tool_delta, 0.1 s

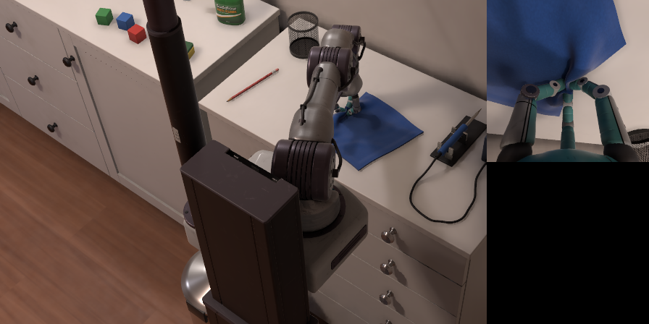R 102 1433 1436, 0 100 0, -55 0 84, 4, tips 0 -9 120, 7 4 120, -8 4 120. Camera 1443, -8 74 67, 99 11 0

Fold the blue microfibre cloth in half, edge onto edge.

R501499498500500500508t500516490i479488482m521488483
